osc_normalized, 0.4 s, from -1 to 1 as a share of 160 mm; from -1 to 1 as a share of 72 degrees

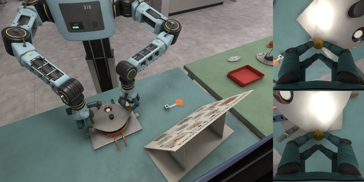R 547 -13 944, 1 0 -100, 99 16 1, 20, tips 19 -18 130, 19 18 131, -19 4 127, -19 -6 127. L 464 197 945, 0 0 -100, -34 -94 0, 20, tips 19 18 130, 19 -19 131, -19 -5 127, -19 5 127. Base. Camera 955 197 1555, -69 5 -72, 11 99 -3

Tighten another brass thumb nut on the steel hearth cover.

[-0.081, 0.047, -0.001, 0.003, -0.001, -0.653, 0.90, 0.000, 0.000, 0.000, 0.000, 0.000, 0.000, 0.000, 0.000, 0.000, 0.000, 0.000, 0.000, 0.089, 0.052, 0.000, 0.005, 0.004, -0.703, 0.89, 0.002, 0.006, 0.005, 0.000, 0.000, 0.000, 0.000, 0.000, 0.000, 0.000, 0.000, 0.000, 0.000, 0.000, 0.000]
